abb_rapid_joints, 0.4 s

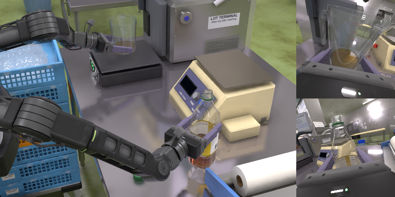R joints 47 55 22 76 83 53 35, 744 -327 157, 84 55 1, 55 -84 0, 79. L joints -39 79 -81 118 164 65 62, 673 354 129, 95 8 -31, 9 -100 0, 107. Torso joints 532. Camera 270 -1213 895, 26 80 -55, 95 -32 -1
T_ROB_R: MoveAbsJ [46.7,54.5,22.3,76.3,83.4,52.9,34.7], vmax, fine, tool0;
T_ROB_R: g_MoveTo 78.6;
T_ROB_L: MoveAbsJ [-38.8,79.1,-81.1,118.1,163.8,64.7,61.9], vmax, fine, tool0;
T_ROB_L: g_MoveTo 106.9;
Set_torso [532.2];

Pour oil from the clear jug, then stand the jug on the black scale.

T_ROB_R: g_MoveTo 75.2;
T_ROB_L: MoveAbsJ [-38.8,79.1,-81.0,118.0,164.0,64.6,61.8], vmax, fine, tool0;
T_ROB_L: g_MoveTo 97.3;
